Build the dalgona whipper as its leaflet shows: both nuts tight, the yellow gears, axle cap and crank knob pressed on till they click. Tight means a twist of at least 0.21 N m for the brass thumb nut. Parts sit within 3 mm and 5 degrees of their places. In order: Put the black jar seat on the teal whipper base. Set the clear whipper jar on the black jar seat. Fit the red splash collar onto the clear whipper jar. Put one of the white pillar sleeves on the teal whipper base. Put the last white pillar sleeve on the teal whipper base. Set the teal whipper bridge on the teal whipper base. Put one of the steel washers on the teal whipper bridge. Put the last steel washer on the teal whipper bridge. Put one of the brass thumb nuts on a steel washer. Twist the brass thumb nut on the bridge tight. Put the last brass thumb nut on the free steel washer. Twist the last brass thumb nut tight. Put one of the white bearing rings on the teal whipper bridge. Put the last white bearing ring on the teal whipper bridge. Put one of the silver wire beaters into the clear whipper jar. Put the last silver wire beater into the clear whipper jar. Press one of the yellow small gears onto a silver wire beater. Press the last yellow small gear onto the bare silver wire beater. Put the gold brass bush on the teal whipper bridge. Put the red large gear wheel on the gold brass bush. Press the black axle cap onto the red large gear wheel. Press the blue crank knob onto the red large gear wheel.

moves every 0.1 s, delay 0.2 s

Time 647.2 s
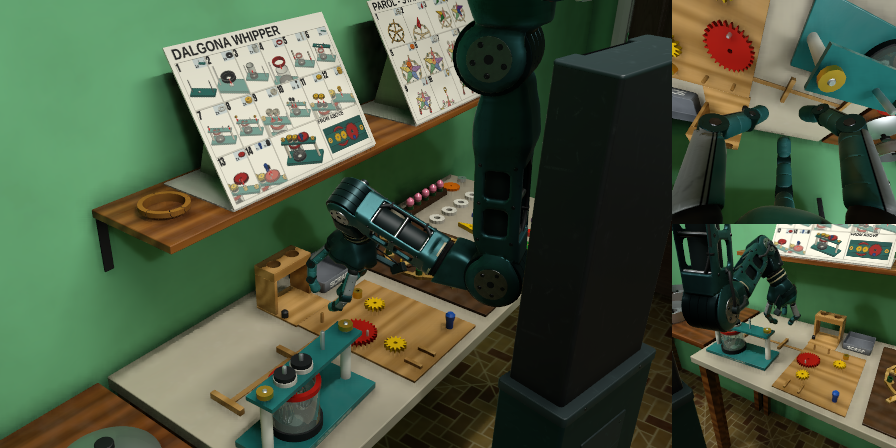C527 R500681541468595508432483429044t500469653i526515652m474515652e561639493

R522518514498493488500t500496500i503502500m497502500
R522517512498493489500
R521517510498493490500
R520518509499493490500
R520518507500494491500
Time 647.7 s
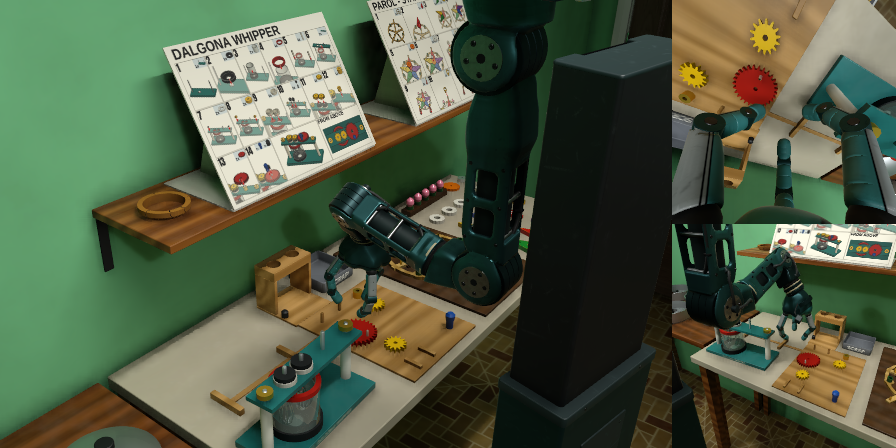C527 R512691548489599499439492421052t500465653i530517653m471517652e559640494

R520518505500494493500
R520519504500495495500
R519519503500496496500
R517518501501497497500
R515518499501498499500
